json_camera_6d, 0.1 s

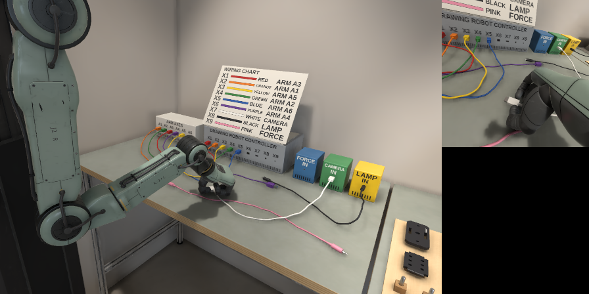R -28 158 971, -23 74 63, 91 -7 41, 8, tips 22 37 129, 24 76 130, 8 53 90, -14 48 80. Base. Camera 493, 4 -93 -36
{"arm": {"position": [-0.028, 0.158, 0.971], "rotation": [-0.346, -0.669, 0.658, 0.910, -0.066, 0.410], "gripper": 0.008, "thumb": [0.022, 0.037, 0.129], "index": [0.024, 0.076, 0.130], "middle": [0.008, 0.053, 0.090], "ring": [-0.014, 0.048, 0.080]}, "base": [0.000, 0.000, 0.000]}

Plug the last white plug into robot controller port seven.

{"arm": {"position": [-0.030, 0.161, 0.971], "rotation": [-0.343, -0.668, 0.660, 0.909, -0.058, 0.413], "gripper": 0.005, "thumb": [0.022, 0.039, 0.128], "index": [0.024, 0.071, 0.130], "middle": [0.008, 0.053, 0.090], "ring": [-0.014, 0.048, 0.080]}, "base": [0.000, 0.000, 0.000]}
